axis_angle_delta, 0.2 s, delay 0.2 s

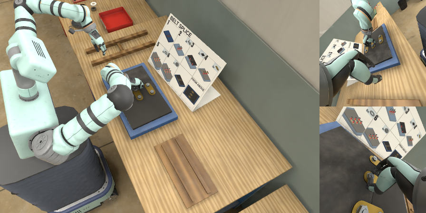R 515 14 898, 2 -1 -100, 98 -21 2, 5, tips 13 27 90, 15 52 92, 6 37 53. L 427 247 1000, 0 -1 -100, -43 90 -1, 17, tips 13 -19 104, 13 -60 105, 5 -37 62. Base. Camera 287 -716 1887, 25 50 -83, 90 -44 0

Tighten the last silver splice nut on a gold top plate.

right position: -0.1 0.0 -0.1; rotation: -0.01 0.01 -1.00 8.5; gripper: 0.0; thumb: 0.3 1.5 -0.8; index: 0.4 -1.7 -1.1; middle: 0.0 0.0 0.0
left position: 0.0 0.0 0.0; rotation: 0.70 -0.72 -0.03 0.1; gripper: 1.7; thumb: 0.0 0.0 0.0; index: 0.0 0.0 0.0; middle: 0.0 0.0 -0.1
base: 0.0 0.0 0.0
